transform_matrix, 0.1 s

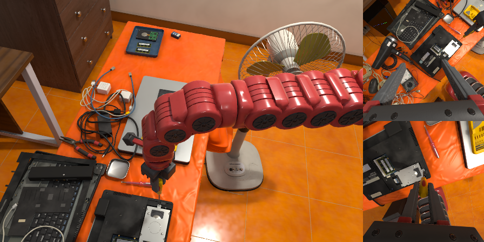R 669 -122 182, -2 1 -100, -43 -90 0, 18. L 711 160 399, 33 -29 -90, -65 -76 1, 80. Camera 595 193 902, 6 -60 -80, -98 -20 7
right matrix: 0.901 -0.433 -0.019 0.669 -0.433 -0.901 0.008 -0.122 -0.020 0.001 -1.000 0.182; gripper: 0.018
left matrix: 0.682 -0.653 0.329 0.711 -0.583 -0.758 -0.293 0.160 0.441 0.008 -0.897 0.399; gripper: 0.080

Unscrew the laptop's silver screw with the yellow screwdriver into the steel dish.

right matrix: 0.770 -0.638 -0.013 0.668 -0.638 -0.770 0.010 -0.123 -0.017 0.001 -1.000 0.186; gripper: 0.001
left matrix: 0.682 -0.653 0.330 0.711 -0.583 -0.758 -0.293 0.160 0.441 0.007 -0.897 0.399
